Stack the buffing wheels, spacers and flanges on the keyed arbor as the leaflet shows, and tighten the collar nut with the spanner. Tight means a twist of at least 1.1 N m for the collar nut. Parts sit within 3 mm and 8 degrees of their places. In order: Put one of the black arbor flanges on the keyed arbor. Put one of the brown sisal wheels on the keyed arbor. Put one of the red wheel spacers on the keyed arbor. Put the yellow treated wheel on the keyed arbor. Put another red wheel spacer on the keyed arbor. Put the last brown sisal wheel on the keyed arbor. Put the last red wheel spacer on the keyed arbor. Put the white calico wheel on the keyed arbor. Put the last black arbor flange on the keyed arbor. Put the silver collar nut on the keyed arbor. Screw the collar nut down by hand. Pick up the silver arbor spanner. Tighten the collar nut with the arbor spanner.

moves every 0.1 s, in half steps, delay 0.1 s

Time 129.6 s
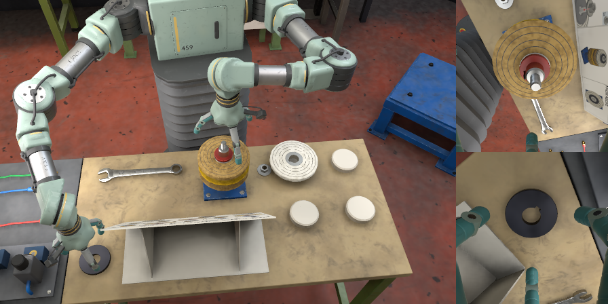C553 R403762360500600500443500582106t500439647i553530647m447530647e381680424 L503722430502600499531499405142t500595639i581453639m418453638e570670445

L595502528500486500500
L595512528500486500500
L593524527500486500500
L591532528501486502500
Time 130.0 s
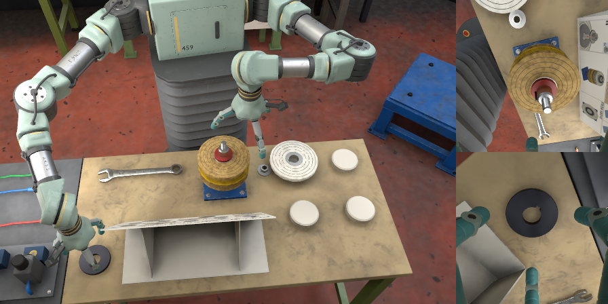C553 R404762360500600500443500582106t500439647i553530647m447530647e381681424 L517722434501600499538498408142t500598636i585451636m415451636e583670453

L586542528501486502500
L583548525500484500500
L578556525500484500500
L575560522500484500500
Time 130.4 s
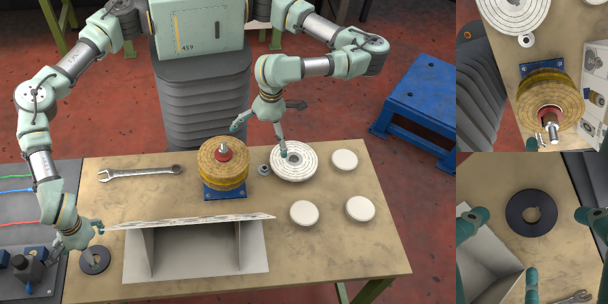C553 R403762360500600500443500582106t500439647i553530647m447530647e381681424 L531728438500600499545499411142t500598636i585451636m415451636e595675464

L570564522500486500500
L569568520500486500500
L565570520500486500500
L565570520500486500500
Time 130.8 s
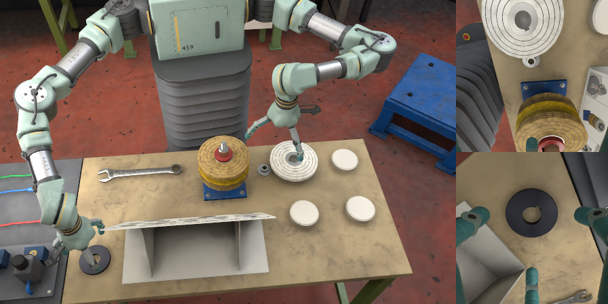C553 R404762360500600500443500582106t500439647i553530647m447530647e381681424 L542738440500600499553499415142t500598636i585451636m415451636e604681474

L562570519500486500500
L560566518500486500500
L550554516500488500500
L537540513
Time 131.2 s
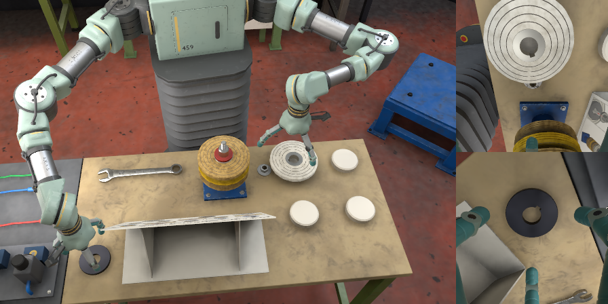C553 R404762360500600500443500582106t500439647i553530647m447530647e381681424 L552749443500600500559500419142t500598636i585451636m415451636e609687483

L523522507
L512510506500498500500
L504502503
hold
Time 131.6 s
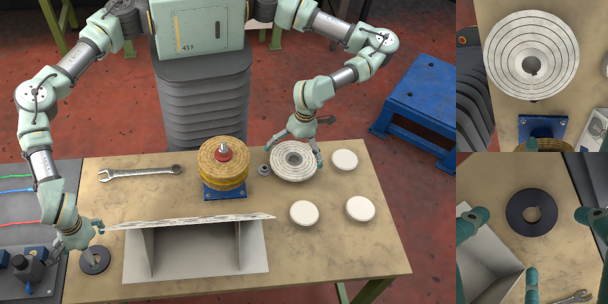C553 R404762360500600500443500582106t500439647i553530647m447530647e381681424 L557755445500600500562500421142t500598636i585451636m415451636e612689488

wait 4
L498496501
hold
hold
hold
L498532501
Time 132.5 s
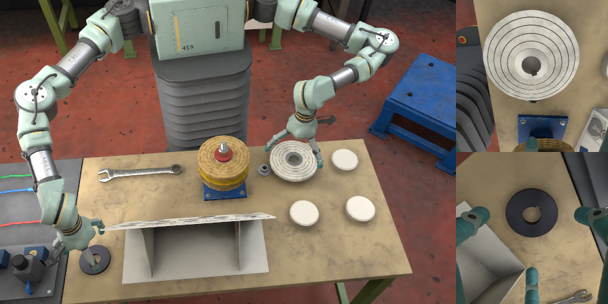C553 R404762360500600500443500582106t500439647i553530647m447530647e381681424 L557754444500600500562500421142t500598636i585451636m415451636e612689488

L496566502500504500500
L496590502
L498588501
L501568502
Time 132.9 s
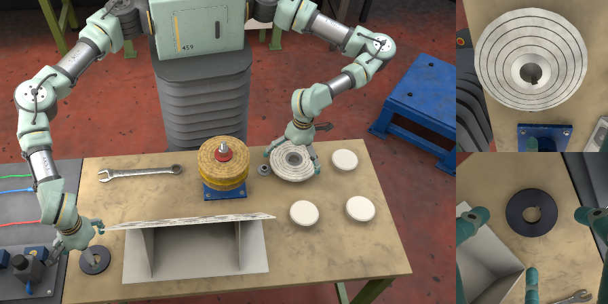C553 R404762360500600500443500582106t500439647i553530647m447530647e381681424 L556764444500600500561500420142t500598636i585451636m415451636e611693488

L502548504
L499528503
L499512503
hold
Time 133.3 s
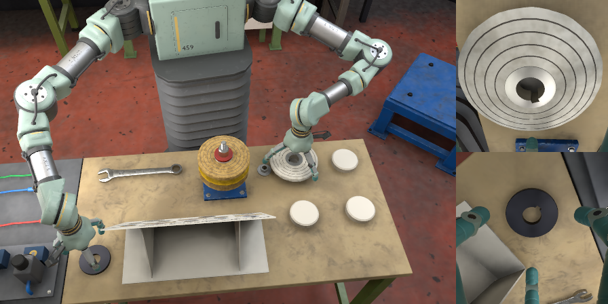C553 R404762360500600500443500582106t500439647i553530647m447530647e381681424 L556772444500600500560500420142t500598636i585451636m415451636e610699488

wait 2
Lt500492506i493504506m507504506
Lt500488508i490505508m510506508
Lt500488508i490506508m511506508
Lt500489506i489506506m511506506
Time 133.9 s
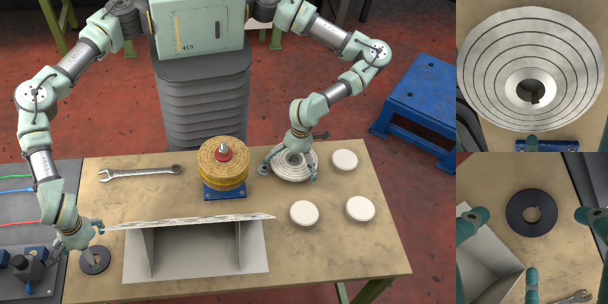C553 R404762360500600500443500582106t500439647i553530647m447530647e381681424 L556772444500600500560500420142t500592641i580454640m420453640e609699488

Lt500492503i499501500m509505504
Lt500500499i492505504m505503503
Lt500489503i476514508m520512507
Lt500477505i460523509m535521507
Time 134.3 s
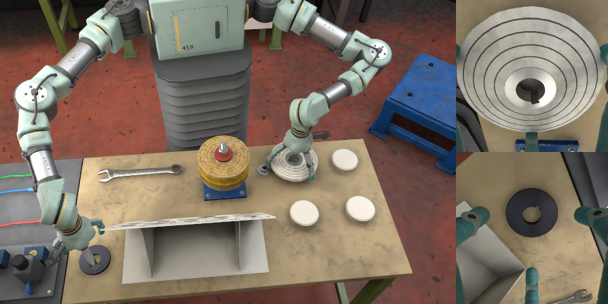C553 R404762360500600500443500582106t500439647i553530647m447530647e381681424 L556772444500600500560500420142t500585644i576457644m426457645e610699488

Lt500473506i457524508m540523507
Lt500473506
hold
Lm538521506
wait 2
L498478501
L496452500498504501500
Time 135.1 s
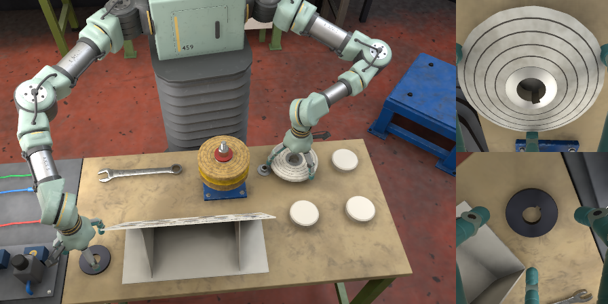C553 R404762360500600500443500582106t500439647i553530647m447530647e381681424 L556772444500600500560500420142t500584644i575457644m428459645e609699488

L483414497498524501500
L465386492500550500500
L446368488499574498500
L431364486501588497500
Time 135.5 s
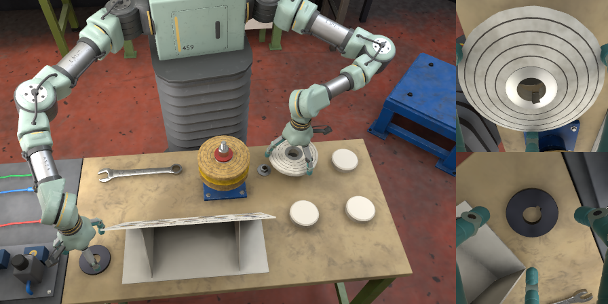C553 R404762360500600500443500582106t500439647i553530647m447530647e381681424 L553760443500600500548500413142t500585644i575458644m428459645e610694486

L424366485499596498500
L421370482502598499500
L418372481500598500500
L414376481502598499500
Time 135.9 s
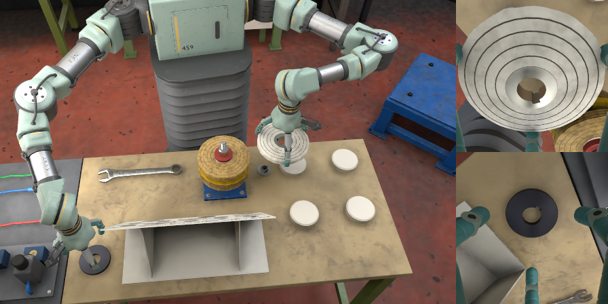C553 R404762360500600500443500582106t500439647i553530647m447530647e381681424 L542740440500600500499500400142t500585644i575458644m428459645e605680475

L404384479500598500500t500472506i458525507m537520506
L393400476502598499500
L378428472500598500500
L367456468500598500500
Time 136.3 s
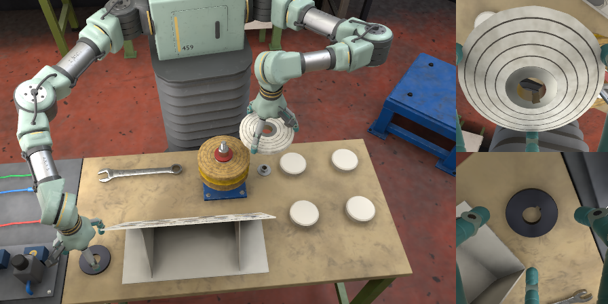C553 R404762360500600500443500582106t500439647i553530647m447530647e381681424 L527722436501600500449500414142t500585644i575458644m428459645e594666463

L363486468500598500500
L368504470500592500500
L390514475500576500500
L419512483501556502500
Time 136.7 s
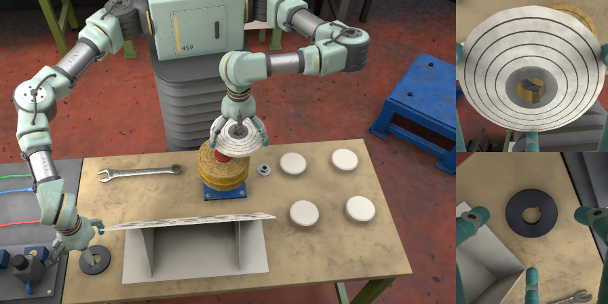C553 R403762360500600500443500582106t500439647i553530647m447530647e381681424 L506720431501600500413501451142t500585644i575458644m428459645e575659450

L454506491501534502500
hold
L496498502498506501500
L501498502
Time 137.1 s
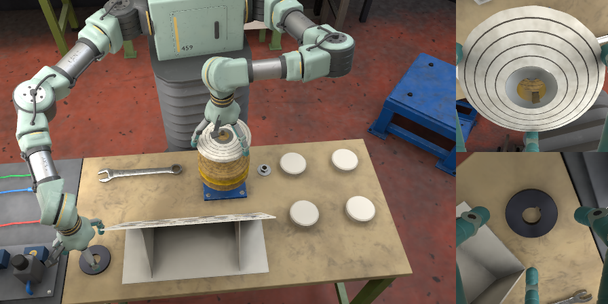C553 R403762360500600500443500582106t500439647i553530647m447530647e381680424 L497722429501600501405501469142t500585644i575458644m428459645e565659445

hold
Lt501471506m536520506
L500510504
L502532508
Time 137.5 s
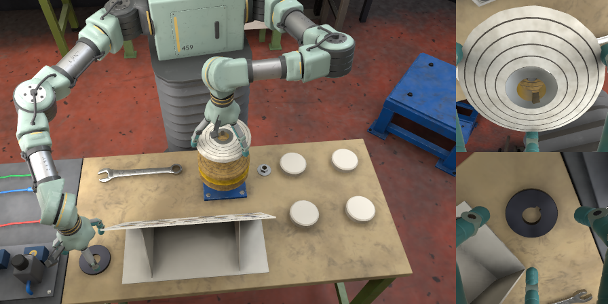C553 R403762360500600500443500582106t500439647i553530647m447530647e381680424 L497722429501600500405501470142t500585644i575458644m428459645e565659445

L502552508501500502500
L503560507
L502556504
L502552504
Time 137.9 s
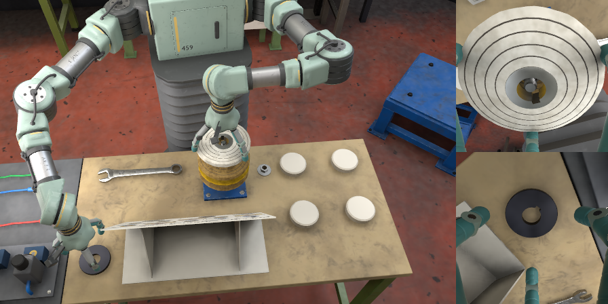C553 R403762360500600500443500582106t500439647i553530647m447530647e381680424 L497730429500600500405500470142t500584644i575458644m428459645e566664444

L502542504
L502536504
L502524504
hold
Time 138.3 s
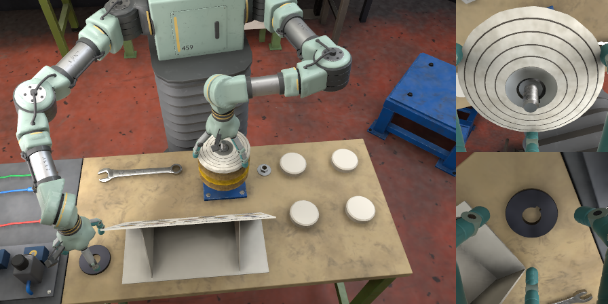C553 R403762360500600500443500582106t500439647i553530647m447530647e381680424 L497737429500600500405500470142t500584644i575457644m428458645e566669443

hold
L501498502t501471506i459526507m535520506
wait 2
L501498502t501478506i469519508m526515507
Lt500493503i490506505m509505504
Lt500501500i501500500m499500500
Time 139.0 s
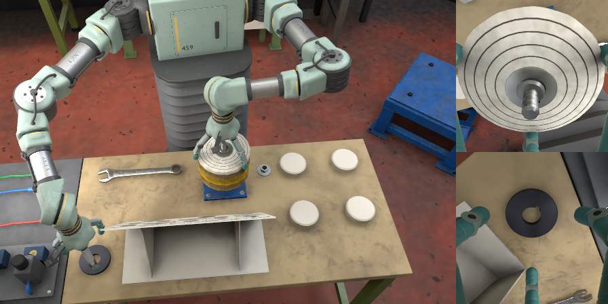C553 R403762360500600500443500582106t500439647i553530647m447530647e381680424 L497738429500600500405500470142t500585644i576457644m427458645e566671443

Lt500502500i502499499m499499500
Lt500503499i502499498m498499499
Lt500503499i503499498m498498499
Lt500510493i511493491m490494493
Lt500508494i509494492m491495493
Lt500505496i505497495m495497495
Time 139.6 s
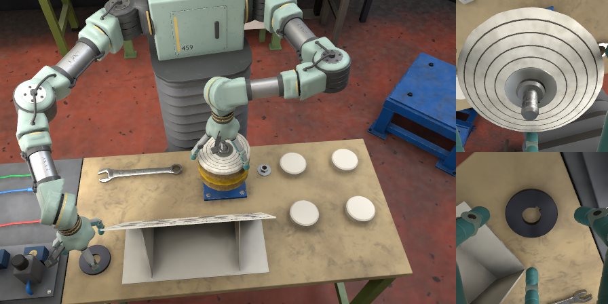C553 R403762360500600500443500582106t500439647i553530647m447530647e381681424 L497738429500600500405500470142t500593640i583453638m420454641e566671443

Li499501501m499500499
Lt500499501i496502504
L502498504i497502503m501500501
hold
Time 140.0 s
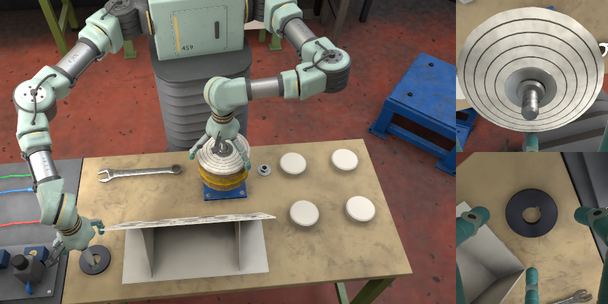C553 R403762360500600500443500582106t500439647i553530647m447530647e381681424 L497738429500600500405500470142t500596638i584452638m417452638e566671443

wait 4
L504498503
hold
hold
hold
L502498504
hold
L502494504
L502474504
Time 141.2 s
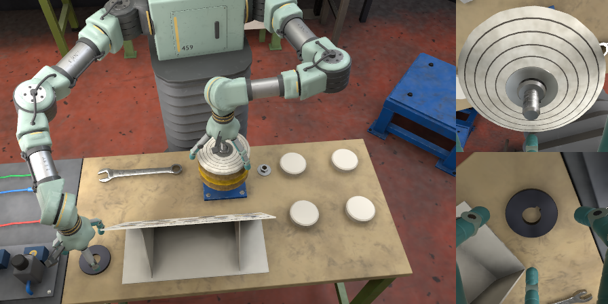C553 R403762360500600500443500582106t500439647i553530647m447530647e381680424 L498738429500600500405500470142t500595639i582453639m418452639e566671443

L504448505
L520412508500494500500
L542392518500488500500
L583410529500476500500
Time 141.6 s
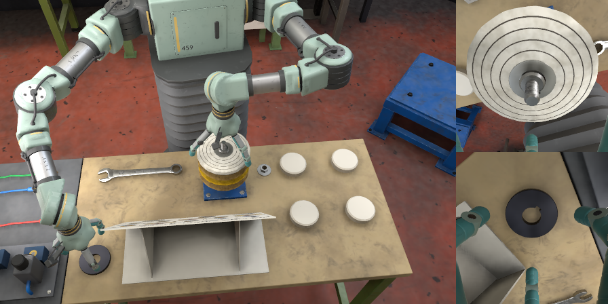C553 R403762360500600500443500582106t500439647i553530647m447530647e381680424 L498733429500600500405500469142t500595639i582453639m418452639e567667444

L619448541500464500500
L645494548500458500500
L655528550500454500500
L653550551500454500500
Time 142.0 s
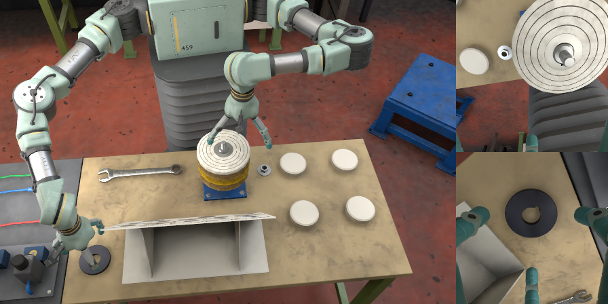C553 R403762360500600500443500582106t500439647i553530647m447530647e381680424 L513722434500600500411500455142t500595639i582453639m418452639e581660453

L650562550500454500500
L646568550500454500500
L646570550500454500500
L643572549500454500500
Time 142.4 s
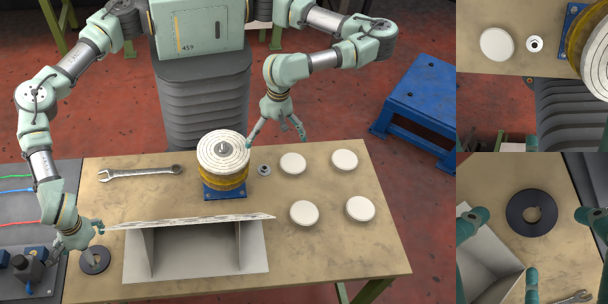C553 R404762360500600500443500582106t500439647i553530647m447530647e381681424 L537731442499600500425499434142t500595639i582453639m418452639e601667471

L635570546500456500500
L612558540501464497500
L583542529501474497500
L549524519501484497500
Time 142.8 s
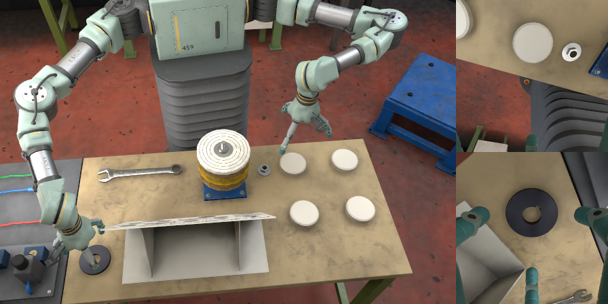C553 R404762360500600500443500582106t500439647i553530647m447530647e381681424 L558742449499600500443499418142t500595639i582453639m418452639e614675492

hold
hold
hold
hold
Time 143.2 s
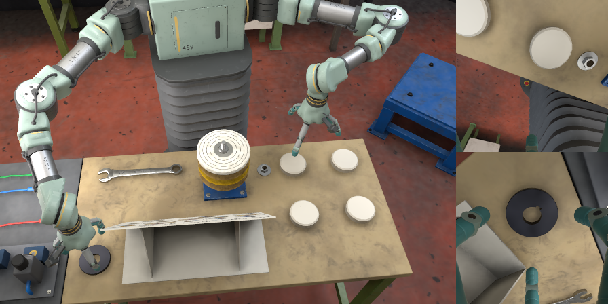C553 R404762360500600500443500582106t500439647i553530647m447530647e381681424 L564745451500600500448500414142t500595639i582453639m418452639e616676498

hold
hold
L498498501
hold
L496498502
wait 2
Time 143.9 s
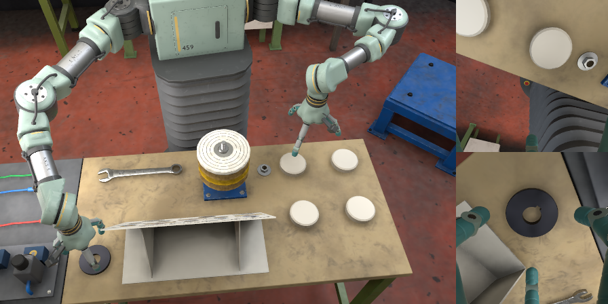C553 R404762360500600500443500582106t500439647i553530647m447530647e381681424 L564745451500600500449500414142t500595639i582453639m418452639e616676497

hold
hold
R501530502500502500500
R501562502500504500500
R502586504
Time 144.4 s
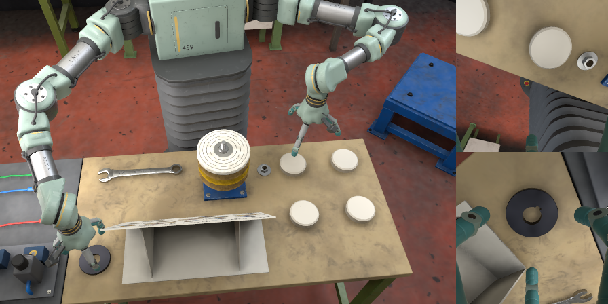C553 R404763360500600500443500582106t500439647i553530647m447530647e381681424 L564745451500600500448500414142t500595639i582453639m418452639e616676497

R501584502 L500498500
R501566502
R499548503
R500526504
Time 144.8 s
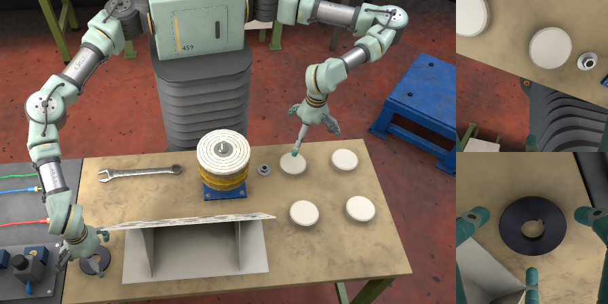C553 R404777360500600501444500583106t500439647i553530647m447530647e386691422 L564745451500600500449500414142t500595639i582453639m418452639e616677497

hold
hold
hold
hold
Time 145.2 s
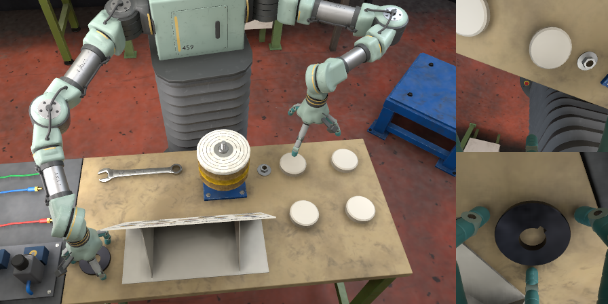C553 R404779360500600500444500583106t500439647i553530647m447530647e386692422 L564745451500600500449500414142t500595639i582453639m418452639e616676497

Rt500508500i493496500m507496500
Rt500512500i490494500m510494500
Ri489494500m510494500
Rt500506500i489494500m510494500
Rt500497500i495497500m505497500
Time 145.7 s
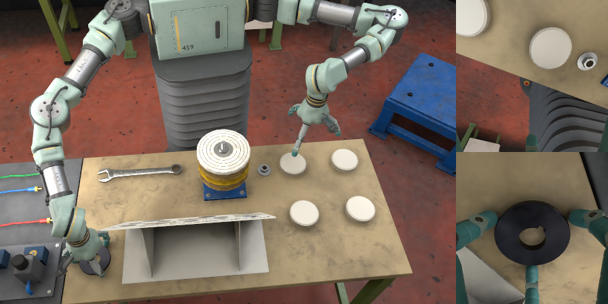C553 R404779360500600500444500583089t500449647i546527646m454526647e386692422 L564745451500600500449500414142t500595639i582453639m418452639e616677497

Rt500508499i482490497m519489497
Rt500520496i469482492m532482491
R501500502t500525495i465480489m536480488
Rm535481489
Rt500523496
hold
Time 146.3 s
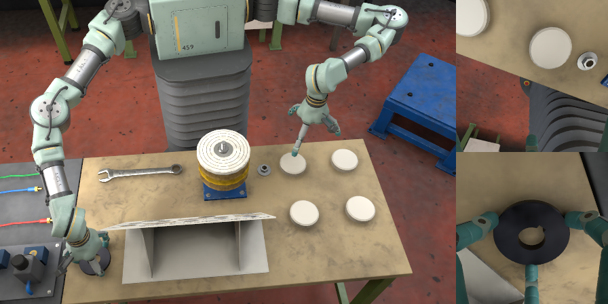C553 R404779360500600500444500583083t500450646i543524646m457524646e386692422 L564745451500600500449500414142t500595639i582453639m418452639e616677497

hold
R501478502 Lt500491506i492504506m507505506
R502452508499502498500 Lt500487508i489506508m510506508
R505412524499516498500 Lt500488507i489506507m511507507
R508380549499532498500 Lt500490503i489506504m513507504
R513362574500546500500 Lt500493501i489506502m513507502
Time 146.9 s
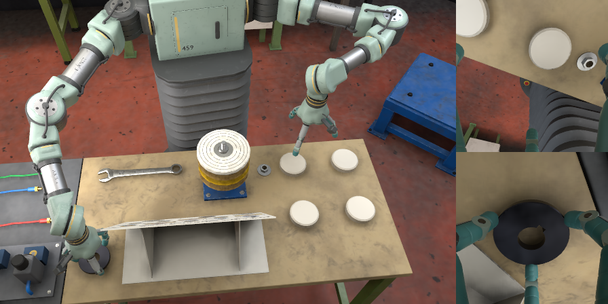C553 R404773361500600500447500585083t500450646i543524646m457524646e380685424 L564745450500600500448500414142t500583646i572458646m428458646e616676497

R515360592500552500500 Lt500495500i489506500m511506500
R519364600500556500500 Lt500497500i490506500m509506500
R519368604500558500500 Lt500496500i491505500m509505500
R520368603503560501500 Lt500491500i490506500m510506500
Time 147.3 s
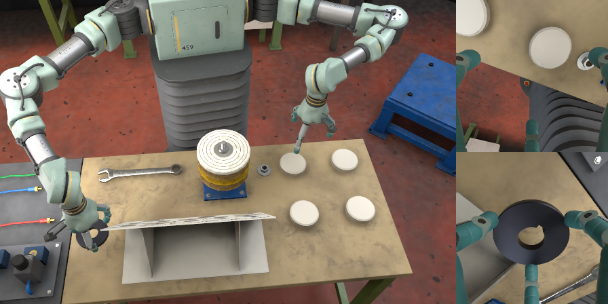C553 R407752374500600499472501596083t500450646i543523646m457524646e367672433 L564745451500600500449500414124t500575647i559466647m442467647e616676497

R522370602503560501500i465483490 Lt500490500i490506500m509505500
R532374604502560499500e466444541 Lt500490500i490506500m509505500
R547380604502560499500 Lt500491500i490506500m510506500
R571396602502558499500 Lt500491500i490506500m510506500
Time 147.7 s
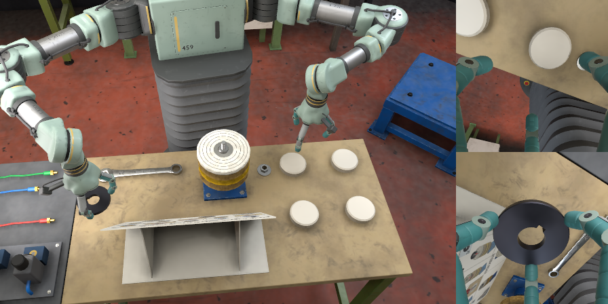C553 R409735388500600499500501600083t500450646i543524646m457524646e361666439 L564745451500600500449500414102t500565647i548472647m452472647e616677497

R594414595503558501500 Lt500491500i490506500m510506500
R618438585503558501500 Lt500491500i490506500m510506500
R635456575503560501500 Lt500491500i489506500m511506500
R647476567502560499500 L501498502t500491500i489506500m511506500
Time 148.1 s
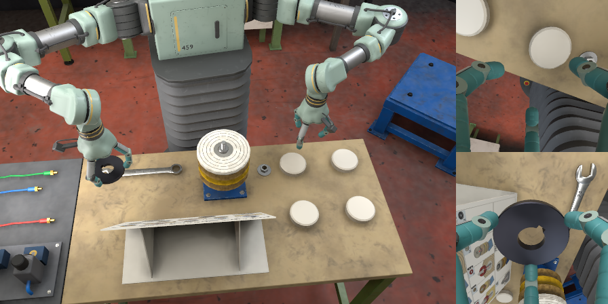C553 R422721403500600499532501595083t500450646i543524646m457524646e362659440 L564745451500600500449500414076t500554647i537479647m463479647e616677497

R651488561500560500500 Lt500489500i495503500m505503500
R653498556500560500500 Lt500488500i495503500m505503500
R653502551500560500500e632504424 Lt500487500
R654504548501560497500e640506431 Lt500494499m502501499
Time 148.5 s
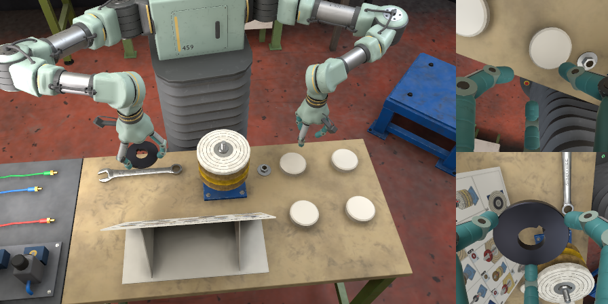C553 R448719413500600499563501578083t500450646i543524646m457524646e382658425 L564745451500600500448500414051t500539647i527484647m473484647e616676497

R654506548501558497500 Lt500493497i489506496m510506496
R654506548499558498500 Lt500496500i499500500m501500500
R654506548499560498500 Lt500493498i493504497m507504497
R651506548499558498500 Lt500486496i486508493m514508493
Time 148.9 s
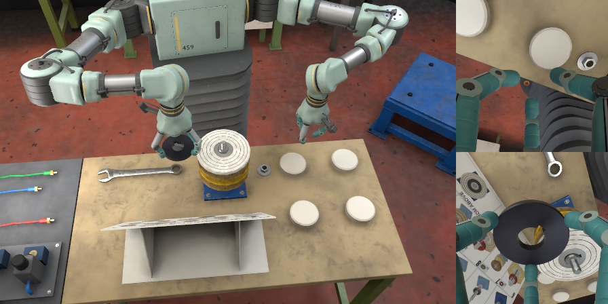C553 R469720420500600500582500557083t500450646i543524646m457524646e399659418 L564745451500600500449500414037t500531645i520488645m479488645e616676497

R643506545499556498500 Lt500499500i501500500m499500500
R616504540499546498500 Lt500504502i508495503m492496503
R585502530499534498500i466481489m535483489 Li512493505
R549498519501520497500
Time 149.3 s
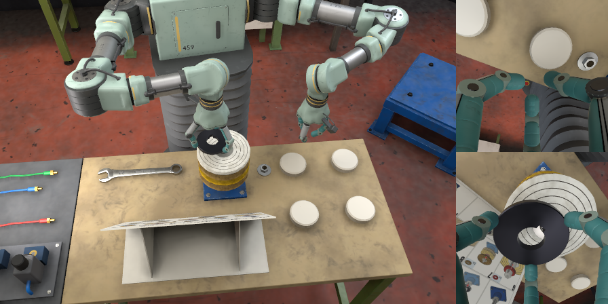C553 R492722426500600499595500530083t500450646i543524646m457524646e423662414 L564745451500600500448500414030t500526645i518489644m481489644e616676497

hold
hold
hold
hold
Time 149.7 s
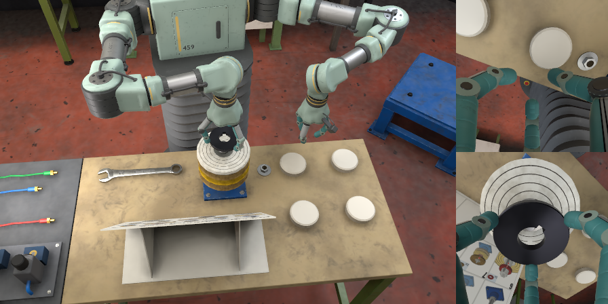C553 R499722428501600500598499522083t500450646i543524646m457524646e430663414 L564745451500600500448500414041t500529646i525485647m475486646e616676497

hold
hold
hold
R495496503
